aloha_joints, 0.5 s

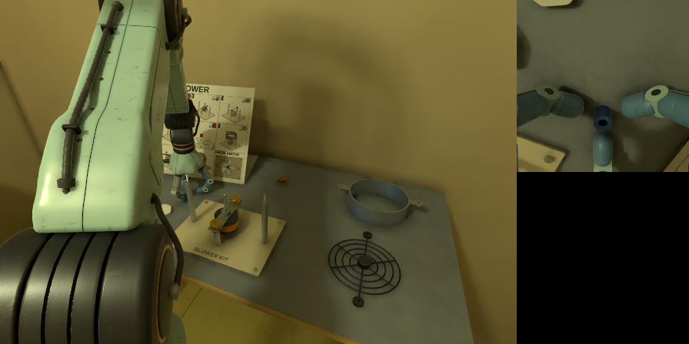R joints -30 46 88 -5 39 35, 466 282 2, -1 0 -100, 100 -3 -1, 36, tips 0 -26 132, 22 13 132, -23 13 132. Torso joints 280. Base. Camera -113 -190 526, 78 34 -53, 39 -92 0
[-0.517, 0.810, 1.544, -0.091, 0.679, 0.618, 0.25, 0.000, -0.026, 0.132, 0.022, 0.013, 0.132, -0.023, 0.013, 0.132, 0.280, 0.000, 0.000, 0.000]

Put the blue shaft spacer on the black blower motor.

[-0.515, 0.816, 1.544, -0.092, 0.673, 0.617, 0.26, 0.000, -0.026, 0.132, 0.023, 0.013, 0.132, -0.023, 0.013, 0.132, 0.280, 0.000, 0.000, 0.000]
